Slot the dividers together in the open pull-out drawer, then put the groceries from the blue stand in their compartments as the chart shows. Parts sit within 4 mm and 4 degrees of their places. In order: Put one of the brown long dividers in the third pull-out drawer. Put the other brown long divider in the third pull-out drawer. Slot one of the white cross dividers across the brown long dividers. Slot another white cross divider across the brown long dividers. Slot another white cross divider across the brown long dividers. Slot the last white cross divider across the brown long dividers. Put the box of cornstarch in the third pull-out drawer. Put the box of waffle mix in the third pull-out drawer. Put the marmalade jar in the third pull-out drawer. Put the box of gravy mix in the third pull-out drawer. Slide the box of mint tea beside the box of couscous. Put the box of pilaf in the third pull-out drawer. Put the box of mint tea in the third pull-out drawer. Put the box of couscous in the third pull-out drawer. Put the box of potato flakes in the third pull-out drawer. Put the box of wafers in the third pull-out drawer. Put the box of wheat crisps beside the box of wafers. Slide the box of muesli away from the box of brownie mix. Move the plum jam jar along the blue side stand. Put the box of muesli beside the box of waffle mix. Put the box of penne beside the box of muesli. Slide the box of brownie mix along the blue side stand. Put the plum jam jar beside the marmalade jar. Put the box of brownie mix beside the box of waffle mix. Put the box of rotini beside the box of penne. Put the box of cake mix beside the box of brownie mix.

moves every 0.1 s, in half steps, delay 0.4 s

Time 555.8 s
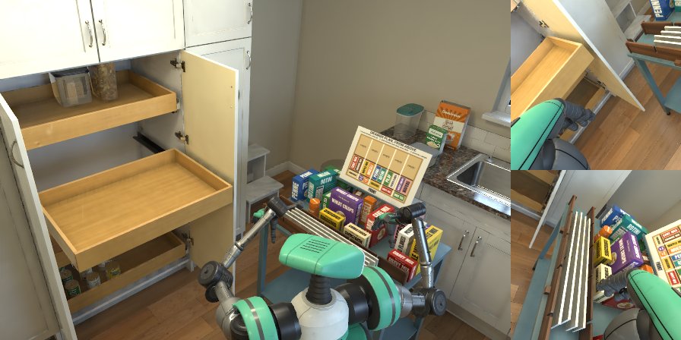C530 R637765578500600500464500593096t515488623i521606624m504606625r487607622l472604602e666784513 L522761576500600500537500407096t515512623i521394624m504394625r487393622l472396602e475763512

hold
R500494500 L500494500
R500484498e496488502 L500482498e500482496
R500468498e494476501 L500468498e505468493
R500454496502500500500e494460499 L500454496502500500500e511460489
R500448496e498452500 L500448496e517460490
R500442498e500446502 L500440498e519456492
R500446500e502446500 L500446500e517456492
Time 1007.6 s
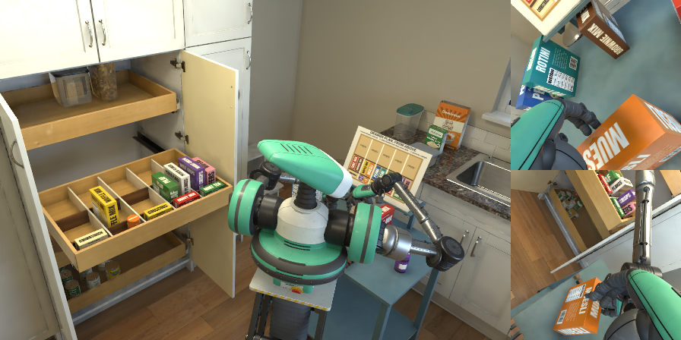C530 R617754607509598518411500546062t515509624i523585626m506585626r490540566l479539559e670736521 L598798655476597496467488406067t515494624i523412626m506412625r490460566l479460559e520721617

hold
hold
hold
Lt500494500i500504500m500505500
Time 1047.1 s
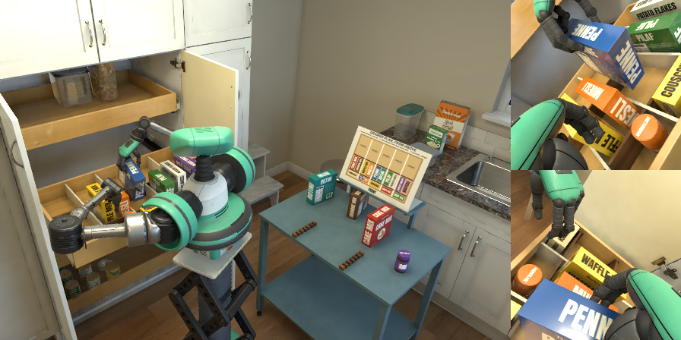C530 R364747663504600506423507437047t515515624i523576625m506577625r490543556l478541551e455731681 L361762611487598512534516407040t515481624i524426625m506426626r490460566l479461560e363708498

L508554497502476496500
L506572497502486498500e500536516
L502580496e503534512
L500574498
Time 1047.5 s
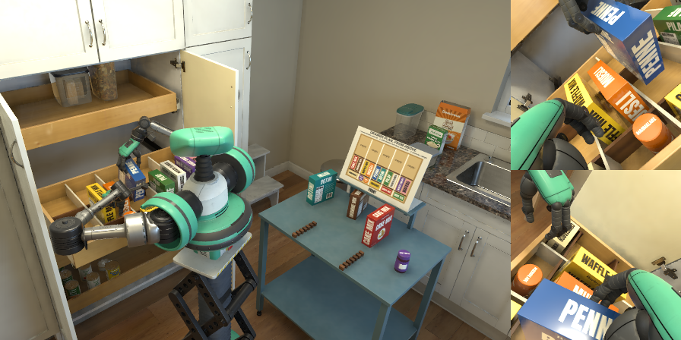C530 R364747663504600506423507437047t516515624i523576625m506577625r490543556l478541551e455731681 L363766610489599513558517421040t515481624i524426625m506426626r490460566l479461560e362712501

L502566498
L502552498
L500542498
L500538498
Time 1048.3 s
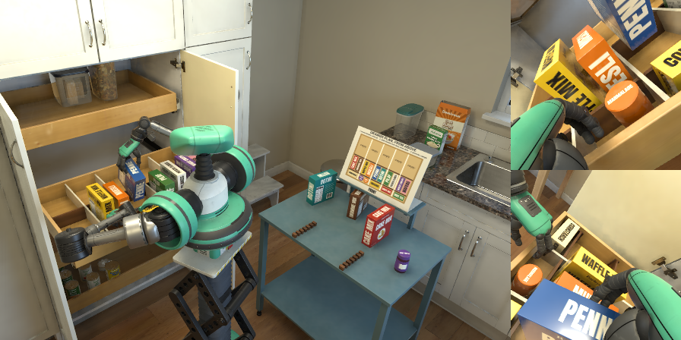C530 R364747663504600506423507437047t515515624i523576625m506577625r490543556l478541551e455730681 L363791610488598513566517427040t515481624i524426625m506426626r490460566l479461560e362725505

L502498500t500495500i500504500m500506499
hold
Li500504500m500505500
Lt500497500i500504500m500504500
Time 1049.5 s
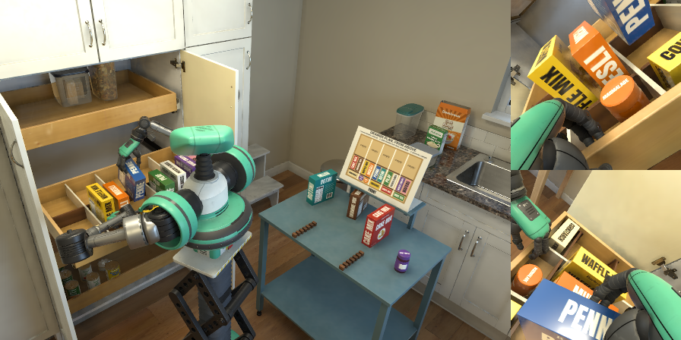C530 R364747663504600506423507437047t515515624i523576625m507577625r490543556l478541551e455730681 L364793610488598513566518427022t515472624i524435625m506437625r490460566l479461560e362726505

Lt499496500i500499500
Lt499496500
Lt500496500
Lt501494498i499505499m500503499r500500499l500500499
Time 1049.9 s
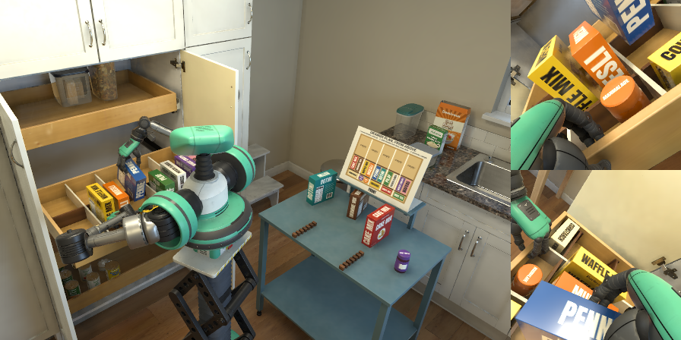C530 R364747663504600506423507437047t514514624i524575625m508576625r490543556l478541551e455730681 L363793610488598513566518427015t516468624i524438626m506437625r490460566l479461560e362726505

Lt503479491i498513496m500511496r500500497l500500497
Lt505465482i497520492m499518492l501500497
Lt505462479i497521491m499519490r500500497
Li496521491m499519490r500500497l501499497
Li496521491
Lt505463479r500500497l500500498
Lr500500497l500500498
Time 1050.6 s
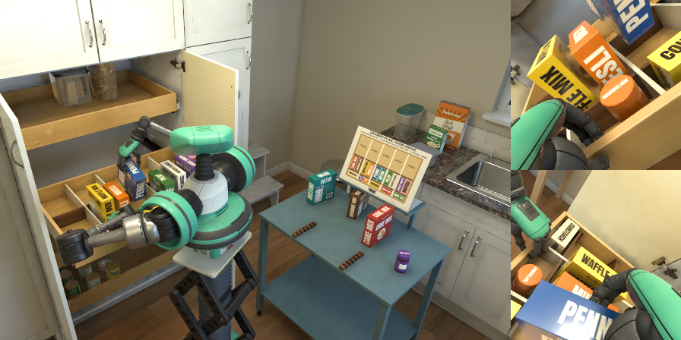C530 R364747663504600506423507437047t515514624i524575625m508576625r490543556l478541551e455730681 L364793610488598513566517427009t515463624i524439625m506439625r490460563l479461557e362727505

Rt506545485
L505498495r500499497l500499498
L514498487e501494494
L520498480
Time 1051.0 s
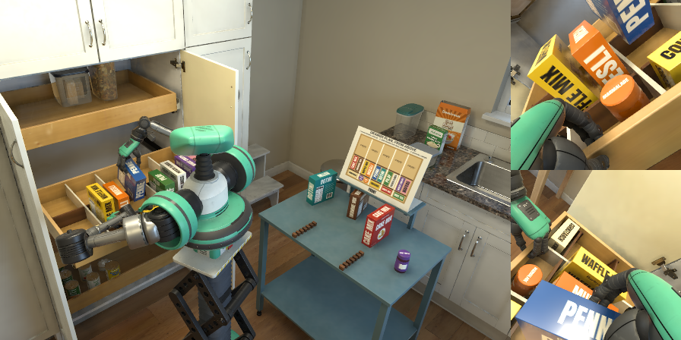C530 R364747663504600506423507437047t515514624i524575625m508576625r490543556l478541551e455730681 L364793610488598513566517427009t516463624i523439625m508439624r490460560l479460555e362727505

L525498475m497520490r500499499l500499499
L527498475
L527498475
L520498480m494520489r500499499
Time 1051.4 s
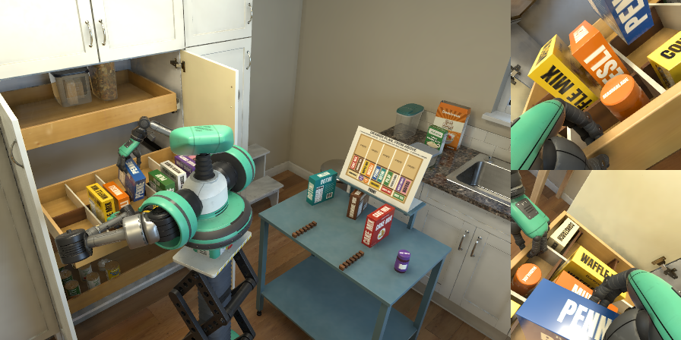C530 R364747663504600506423507437047t517514625i524576625m508576625r490543556l478541551e455730681 L365793609488598513566518427009t516462623i524438625m508438625r490459557l478459552e363726504

L513498489
hold
hold
Lt503471486i497516494m495517492
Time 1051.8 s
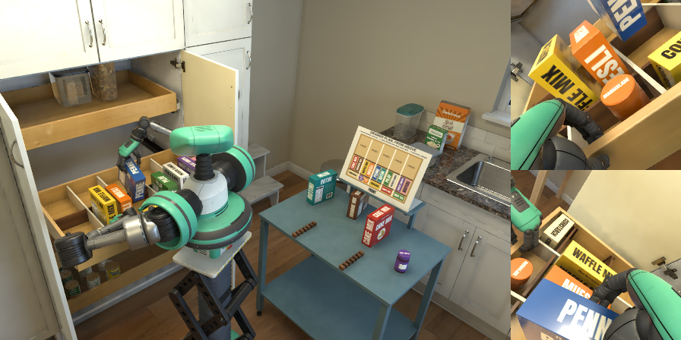C530 R364747663504600506423507437047t517514625i524576625m508576624r490543556l478541551e455730681 L368793605488598513566518427009t516462623i524439625m511439625r490458557l478458551e363726501

Lt501490496i499506498m498505498
Lt500501500i500499500m501500500
Lm502499500
Lt501501500i500498500m501498500
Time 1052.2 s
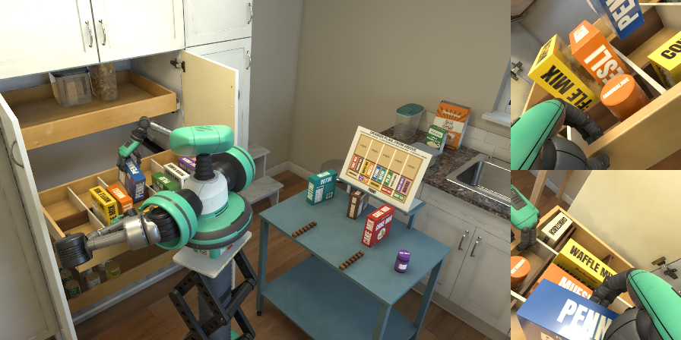C530 R364747663504600506423507437047t517514625i524576625m508576624r490543556l478541551e455730681 L369793604488598513566518427009t516462623i524439625m510439625r490458556l478458551e364726500

Lt501501500i500498500m501498500
Lt500507500i500495500m500495500r500501501l500501501
Lt499513500i500489499m499490499r500503503l500502504
Rt502546485m498477490 Lt499514501i500490500m499490500r500501506l500501503
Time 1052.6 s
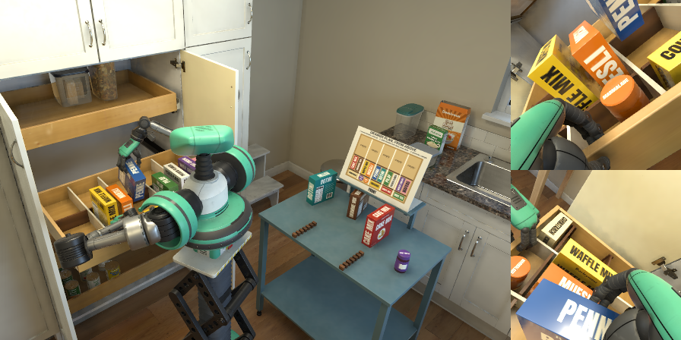C530 R364747663504600506423507437047t517514625i524576625m508576624r490543556l478541551e455730681 L369793604488598513566518427014t516465624i524436626m510436625r490458556l478458551e364726500

Li500495500m497495500r500501505l501502503
Ll501501504
Lm497500500r500500502
Lr500500502l500499503
Lr500500502l500500502
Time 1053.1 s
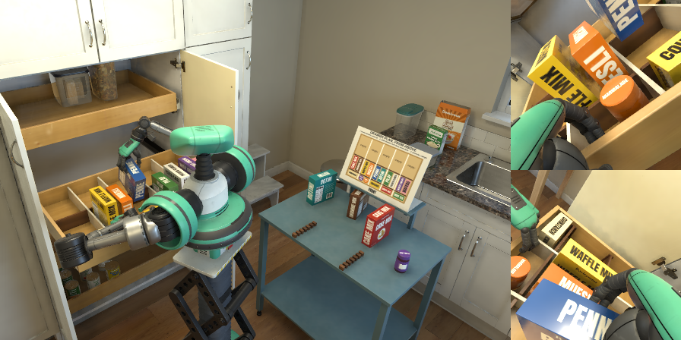C530 R365747663504600506423507437047t517514625i524576625m508576624r490543556l478541551e455730681 L369793604488598513566518427034t516476624i524427625m510427625r490460559l478460554e364726500

Lr500500502
Lr500500502
L500494498
L500470498
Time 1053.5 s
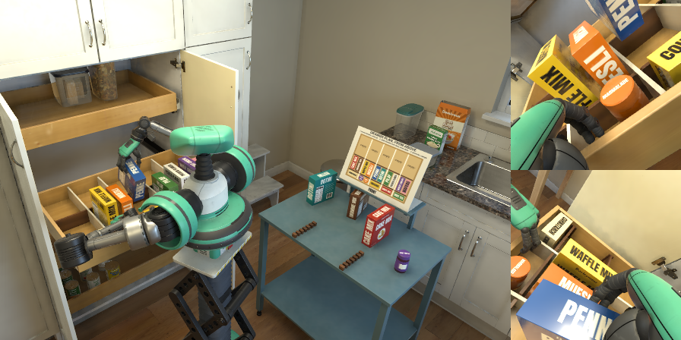C530 R364747663504600506423507437047t516514625i524576625m507576625r490543556l478541551e455730681 L369793604488598513566518427040t515481625i524426625m506426625r490460564l478461559e364726500

L500444500
L502426500e495460493
L502418500
L502416500
L500418500
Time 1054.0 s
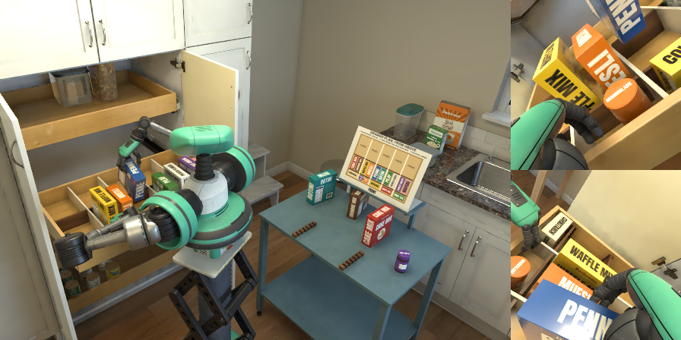C530 R364747663504600506423507437047t516514625i524576625m507576625r490543556l478541551e455730681 L369789604488598513566518427040t515481625i524426625m506426625r490460566l478461560e364725500

L500426500
L502440500
L502464500
hold
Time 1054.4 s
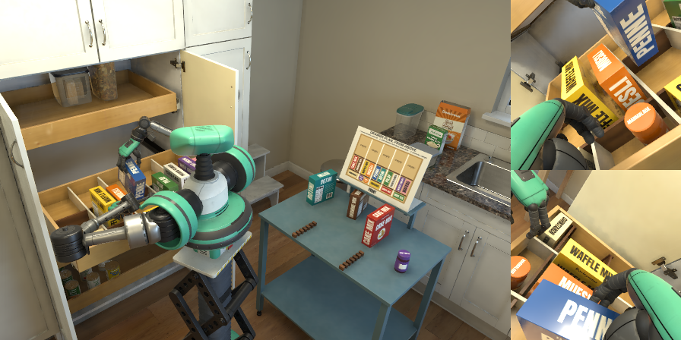C530 R365747663504600506423507437047t516514625i524576625m507576625r490543556l478541551e455730681 L369773604488598513565518427040t515481625i524426625m506426625r490460566l478461560e363718498

hold
hold
R500500500495500495500
R500506502487498488500
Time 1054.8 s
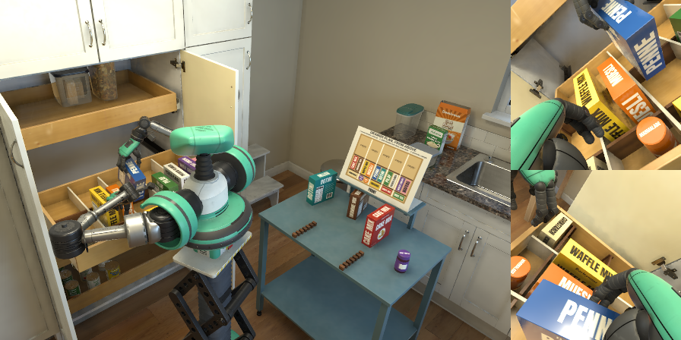C530 R365747663504600506423507437047t516514625i524576625m507576625r490543556l478541551e455730681 L369763604488598513565518426040t515481625i524426625m506426625r490460566l478461560e363713498

R500512504482498484500
R499514506478498481500
R499516506476498479500
R499514506478498481500
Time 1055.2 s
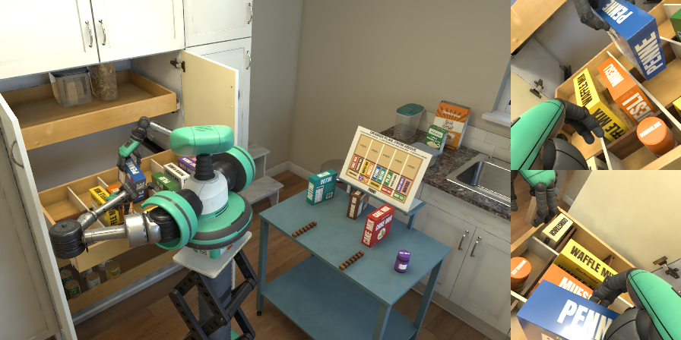C530 R364747663506600504423507437047t516514625i524576625m507576625r490543556l478541551e455730681 L369763604488598513565518426040t515481625i524426625m506426625r490460566l478461560e363713498

R500512504482498484500
R500506502487498488500
R500502500
hold
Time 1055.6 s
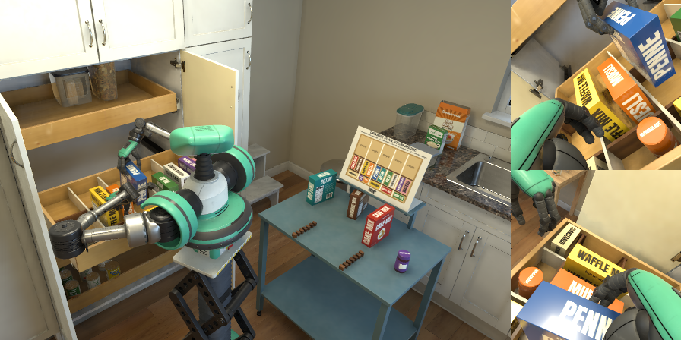C530 R365751664520597488425507435047t515514625i524576625m507576624r490543556l478541551e450730678 L369763604488598513566517426040t515481625i524426625m506426625r490460566l478461560e363713498

R502496498500500500500
hold
R500498500t505545485i498480495
R500504502496502496500
